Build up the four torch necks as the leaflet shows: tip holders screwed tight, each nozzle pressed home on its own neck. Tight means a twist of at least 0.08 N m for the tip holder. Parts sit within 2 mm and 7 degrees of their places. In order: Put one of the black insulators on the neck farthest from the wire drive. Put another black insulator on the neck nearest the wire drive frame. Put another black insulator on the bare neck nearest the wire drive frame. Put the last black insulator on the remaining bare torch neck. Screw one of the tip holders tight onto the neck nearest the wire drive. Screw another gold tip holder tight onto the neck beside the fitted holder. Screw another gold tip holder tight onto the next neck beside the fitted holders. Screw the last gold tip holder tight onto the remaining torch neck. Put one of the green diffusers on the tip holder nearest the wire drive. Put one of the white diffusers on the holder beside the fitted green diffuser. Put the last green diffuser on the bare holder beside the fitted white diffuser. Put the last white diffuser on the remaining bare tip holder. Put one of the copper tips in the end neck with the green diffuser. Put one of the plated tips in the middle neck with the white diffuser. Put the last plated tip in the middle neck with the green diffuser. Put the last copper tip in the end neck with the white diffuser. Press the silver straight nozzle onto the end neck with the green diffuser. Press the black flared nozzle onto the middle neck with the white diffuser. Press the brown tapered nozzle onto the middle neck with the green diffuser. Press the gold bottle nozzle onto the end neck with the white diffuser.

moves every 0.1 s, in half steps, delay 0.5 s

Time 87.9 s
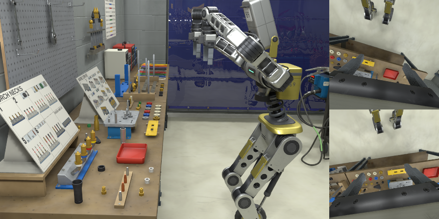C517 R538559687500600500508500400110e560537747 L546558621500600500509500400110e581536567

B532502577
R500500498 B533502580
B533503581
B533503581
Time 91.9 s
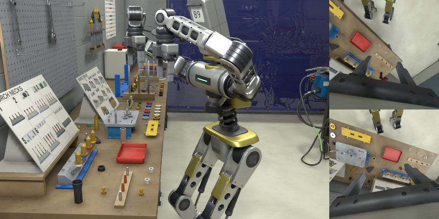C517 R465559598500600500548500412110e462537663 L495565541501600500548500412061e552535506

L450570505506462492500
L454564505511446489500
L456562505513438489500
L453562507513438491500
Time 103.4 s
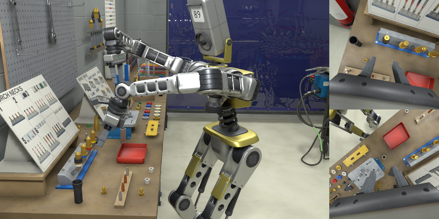C517 R442582617514599493455500411047e460550685 L442617522458591499498500600047e534555508

R446546537490562497500 L616496503500500476500e563488482
R444548536490562499500 L616496503501500478500e565490484
R443548538490562499500 L612496505501500478500
R441548538490562499500 L602496504501500480500
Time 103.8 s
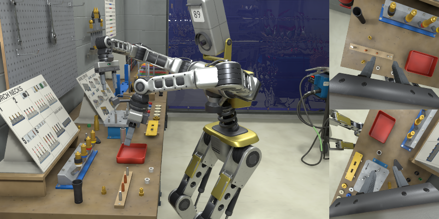C517 R429593626513597480416500446047e462558695 L469616523474597500498500600047e552549499

R441548540490564501500 L574498503501500484500
R443548540492564503500 L548500503501500488500
R441548540492562503500 L524500502
R439548542492562505500
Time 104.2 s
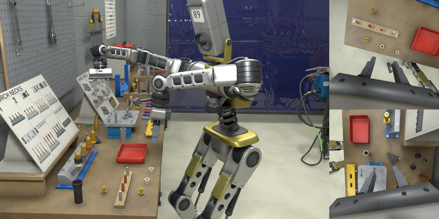C517 R417603634503595470401500489047e465563702 L494615524489599500498500600047e566547495

R439548544492564507500e507508510
R441548546492564507500
R441544544494564508500
R443548544495564508500
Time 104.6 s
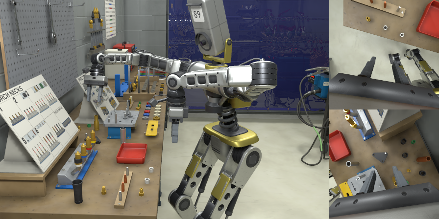C517 R404614642487593465406500535047e468568707 L508614525499600500498500600047e573548494

R441548542495562510500
R443546540495562510500
R446546537497564510500
R448544535499564510500
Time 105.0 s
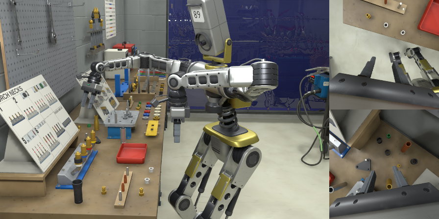C517 R391624652468590470433500574047e469570708 L508614525500600500498500600047e573548494

R448544535501564510500
R450544535501564510500e464512438
R458540529501554508500
R466530524502542506500
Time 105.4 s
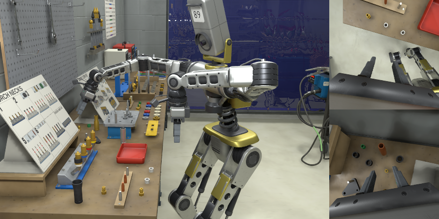C517 R379634661452587486473501596047e465572704 L508614525500600500498500600047e573548494

R483520515502524504500
R496510504
R500504500
R500502498
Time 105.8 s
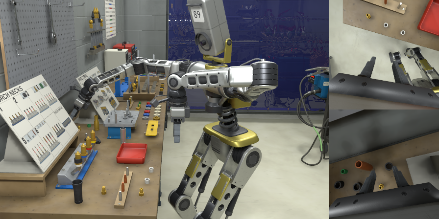C517 R368644668445583510519500598047e459575692 L508614525500600500498500600047e573548494

hold
hold
R504516500
R508532501
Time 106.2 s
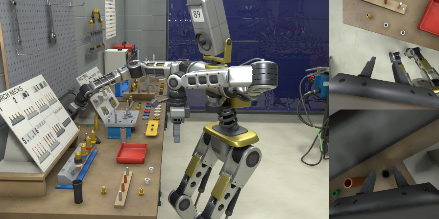C517 R365647671445582519533500594047e457577688 L508614525500600500498500600047e573548494

R506536500
R500526498
hold
R500504500
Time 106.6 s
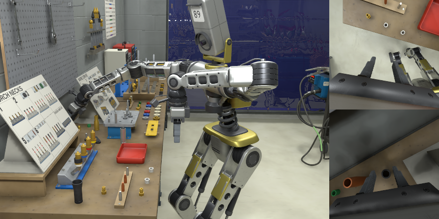C517 R365649671445582519533500594047e457578687 L508614525500600500498500600047e573548494

hold
R500500502500500500472
hold
hold
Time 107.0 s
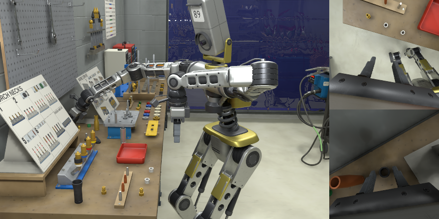C517 R366654671445582519533500595047e457581686 L508614525500600500498500600047e573548494

hold
R502490498
R502474498
R511458489500498500500
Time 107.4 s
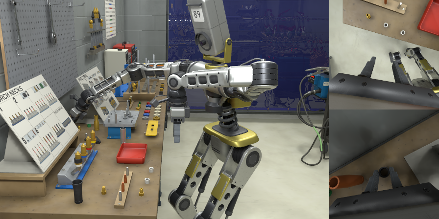C517 R366654671445582519533500595028e457581686 L508614525500600500498500600047e573548494

R526450470500496500500
R534454466500496500500
R528470472500496498500
R515486483
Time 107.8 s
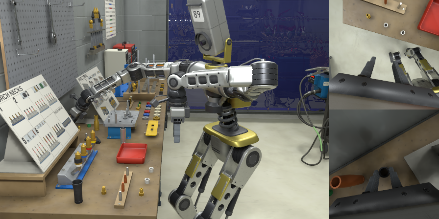C517 R366652671445581519533500594028e457579687 L508614525500600500498500600047e573548494

hold
hold
R500500500
hold
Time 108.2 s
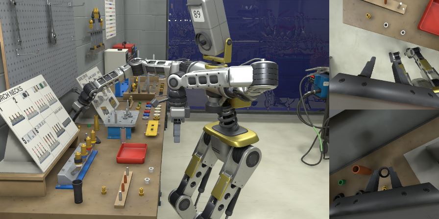C517 R372643665445582517530500595028e459574693 L508614525500600500498500600047e573548494

R505496490
R514492475
R525484452
R537478428e493478482
R544474413e490476473
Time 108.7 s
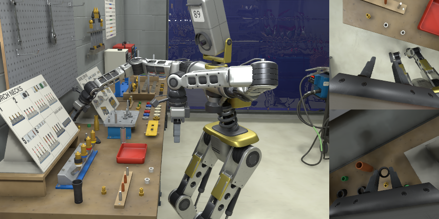C517 R372642664445582517530500596028e459574693 L508614525500600500498500600047e573548494

R546470407
R548470405500498500500
R550470405500496500500
R550468405500494500500
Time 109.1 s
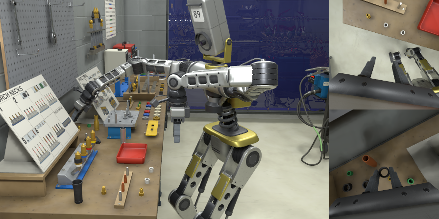C517 R378639654445582517530500596028e458571691 L508614525500600500498500600047e573548494

R548470403500492500500
R548470403500490500500e489476445
R548470405500490500500
R548468405500490500500
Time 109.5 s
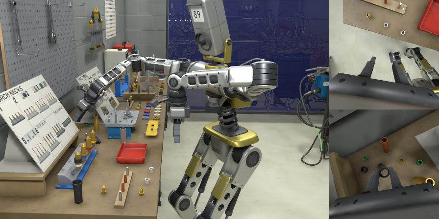C517 R388633634444582516528500596028e456568684 L508614525500600500498500600047e573548494

R550470403500490498500
R548470403500490498500
R548470403500490500500
R548472405500490500500
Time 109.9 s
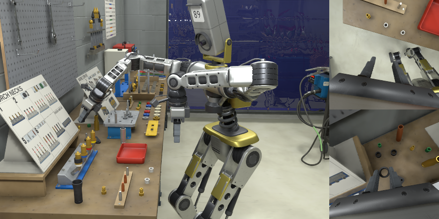C517 R399626614443581513522500598028e454564673 L508614525500600500498500600047e573548494

R548472407500490500500e511484429
R539488424498490500500e510490441
R523512451498492500500
R509526479
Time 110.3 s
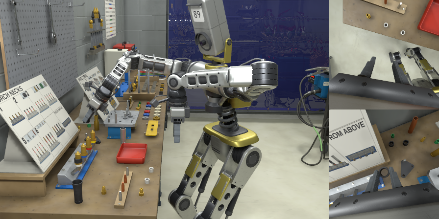C517 R410620593443582509515500599028e453561658 L508614525500600500498500600047e573548494

R503520492500498500500
R500510498
hold
R498504502
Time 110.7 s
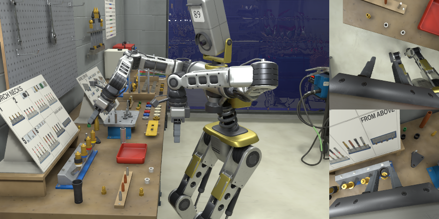C517 R418617577443582504508500600028e455560646 L508614525500600500498500600047e573548494

hold
hold
hold
R502512500
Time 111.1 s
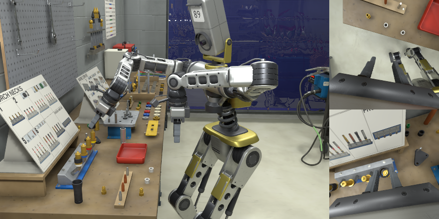C517 R418620576443582504507500600028e455561645 L508614525500600500498500600047e573548494

R502522500
R502526500
R500522500
R500524500
R500530500
